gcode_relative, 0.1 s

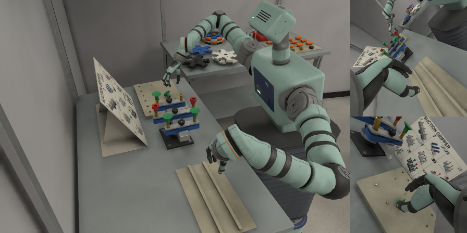R 466 -283 89, -1 2 -100, 92 38 0, 39, tips 17 16 104, 18 62 105, 3 73 105. L 441 356 140, 1 0 -100, -13 99 0, 36, tips 13 -15 104, 18 -64 105, 3 -63 105. Base. Camera 656 911 750, -13 -80 -58, -98 18 -3

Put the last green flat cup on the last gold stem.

T1 G91 G1 X5.1 Y-3.9 Z-7.2 A1.2 B0.4 C1.3 S39.6
T2 G91 G1 X0.0 Y0.0 Z0.0 A0.0 B0.0 C0.0 S35.9
